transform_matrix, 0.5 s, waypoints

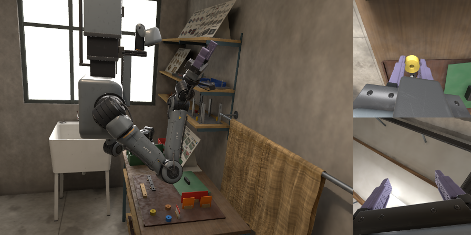R 395 -308 923, 26 -46 85, 53 80 27, 94. L 280 531 111, 0 -1 -100, 99 -14 0, 30. Base. Camera 86 -1277 914, 20 95 -25, 98 -19 8
right matrix: 0.806 0.532 0.259 0.395 -0.383 0.803 -0.457 -0.308 -0.452 0.269 0.851 0.923; gripper: 0.094
left matrix: 0.141 0.990 0.003 0.280 0.990 -0.141 -0.012 0.531 -0.011 0.004 -1.000 0.111; gripper: 0.030
base: 0.000 0.000 0.000

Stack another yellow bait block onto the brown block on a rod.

left matrix: 0.140 0.990 0.002 0.234 0.990 -0.140 -0.007 0.698 -0.006 0.003 -1.000 0.115; gripper: 0.001
